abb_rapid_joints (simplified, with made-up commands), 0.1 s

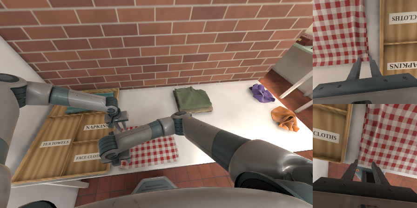R joints 49 -6 -96 105 50 -99 105, 303 163 864, 0 0 -100, 8 -100 0, 53. L joints 85 33 -125 107 72 -56 -94, 519 185 862, 0 0 -100, -8 100 0, 30. Torso joints 856. Base. Head -7 51. Camera 132 -6 1575, 63 -7 -78, -11 -99 0
T_ROB_R: MoveAbsJ [49.1,-5.9,-95.8,104.7,50.2,-99.0,105.0], v10, fine, tool0;
T_ROB_R: g_MoveTo 53.4;
T_ROB_L: MoveAbsJ [85.0,32.7,-125.0,107.2,72.0,-55.9,-94.1], v10, fine, tool0;
T_ROB_L: g_MoveTo 29.6;
Set_torso [855.7];
Set_base [0.0,0.0,0.0];
Set_head [-6.5,50.6];

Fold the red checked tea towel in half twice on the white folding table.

T_ROB_R: MoveAbsJ [50.2,-4.0,-96.3,107.1,51.0,-98.6,101.8], v100, fine, tool0;
T_ROB_R: g_MoveTo 47.4;
T_ROB_L: MoveAbsJ [84.9,33.2,-124.4,107.7,71.9,-56.5,-90.1], v30, fine, tool0;
